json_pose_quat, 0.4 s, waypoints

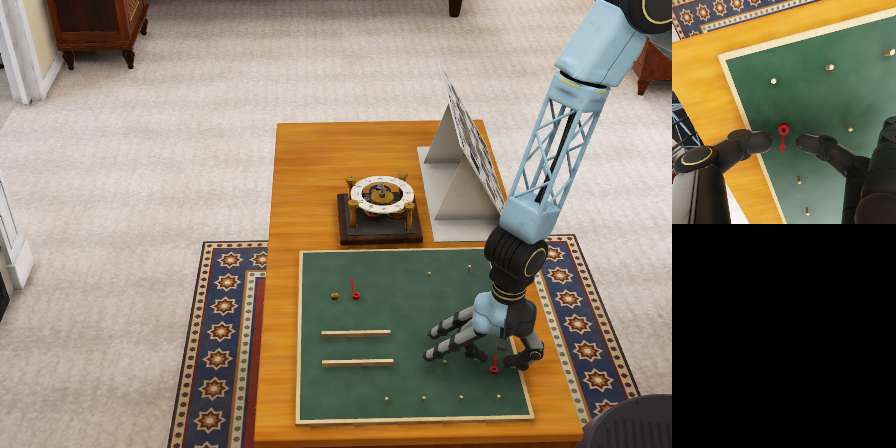R 539 266 38, 2 0 -100, 100 -5 2, 27, tips 0 -26 158, 30 125 157, 0 24 160, -30 125 157. Camera 600 1388 1205, 17 -78 -61, -98 -21 -1
{"arm": {"position": [0.539, 0.266, 0.038], "rotation": [0.008, 0.724, 0.690, 0.006], "gripper": 0.027, "thumb": [0.000, -0.026, 0.158], "index": [0.030, 0.125, 0.157], "middle": [0.000, 0.024, 0.160], "ring": [-0.030, 0.125, 0.157]}}

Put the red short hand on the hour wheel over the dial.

{"arm": {"position": [0.540, 0.265, 0.013], "thumb": [0.000, -0.027, 0.158], "middle": [0.000, 0.025, 0.160], "ring": [-0.030, 0.124, 0.157]}}
